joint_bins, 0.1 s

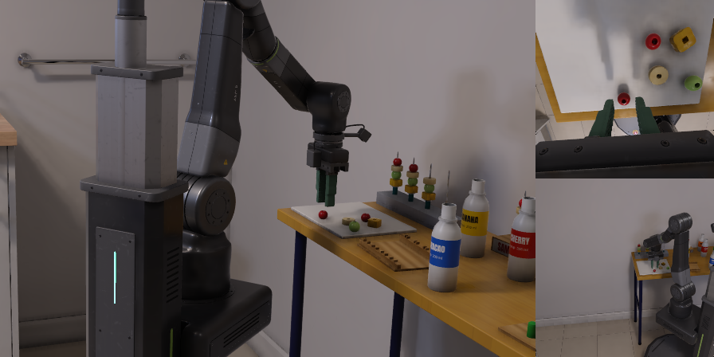R joints 13 18 106 -1 55 27, 392 -143 874, 0 -1 -100, -64 -77 1, 30. Torso joints 337. Base. Camera -1405 -838 1352, 88 41 -22, 43 -90 4

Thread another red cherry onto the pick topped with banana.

128 131 130 128 123 129 69 128 128 128 128
